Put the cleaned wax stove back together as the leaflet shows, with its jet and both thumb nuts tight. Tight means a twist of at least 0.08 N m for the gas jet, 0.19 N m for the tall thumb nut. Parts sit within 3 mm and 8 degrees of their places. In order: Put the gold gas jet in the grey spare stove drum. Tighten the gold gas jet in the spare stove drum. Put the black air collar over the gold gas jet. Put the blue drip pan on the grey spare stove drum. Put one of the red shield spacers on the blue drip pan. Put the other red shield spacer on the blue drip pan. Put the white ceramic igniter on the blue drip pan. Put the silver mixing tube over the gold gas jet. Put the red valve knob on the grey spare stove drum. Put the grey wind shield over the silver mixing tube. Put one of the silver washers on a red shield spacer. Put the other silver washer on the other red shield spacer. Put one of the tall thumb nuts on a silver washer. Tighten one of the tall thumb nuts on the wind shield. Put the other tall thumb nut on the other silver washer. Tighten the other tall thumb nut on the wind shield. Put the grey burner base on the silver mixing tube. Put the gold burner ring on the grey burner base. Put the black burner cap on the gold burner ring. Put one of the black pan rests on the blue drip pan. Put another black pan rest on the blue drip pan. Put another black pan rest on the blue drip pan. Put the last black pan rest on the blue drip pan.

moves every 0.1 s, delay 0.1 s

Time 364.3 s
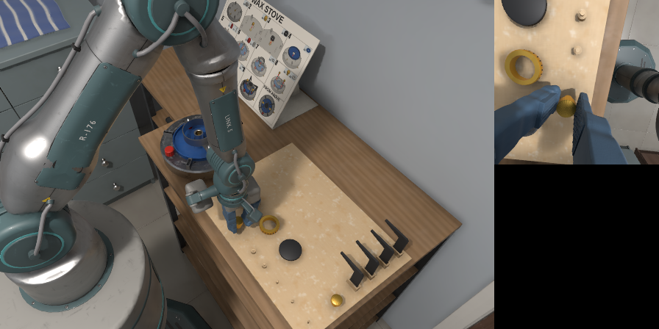C552 R488710366500600500410500456024e470553356

R495469511
R495469516
R493472522
R489479530
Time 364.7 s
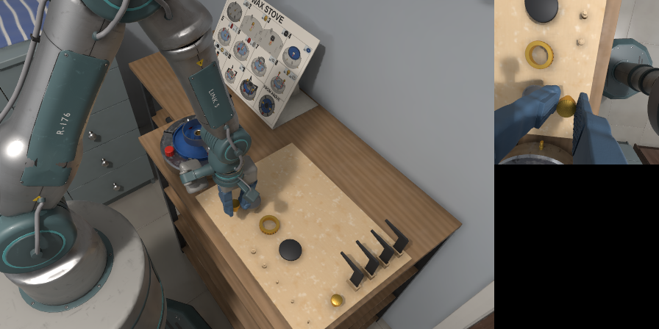C552 R486698373500600500410500456024e458544354

R485485536
R483489541501500500500
R482492544
R483493546
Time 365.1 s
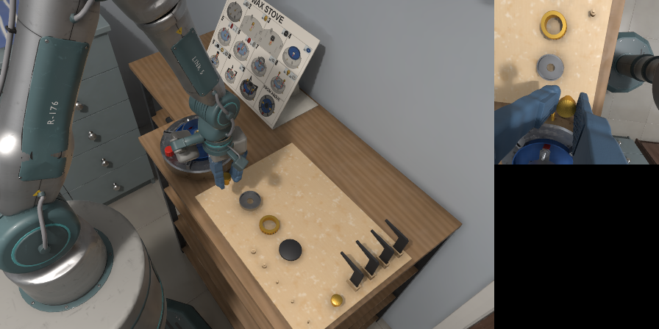C552 R480693390501600499410500456024e449543361

R484494546
R484495543
R484497540
R486500535
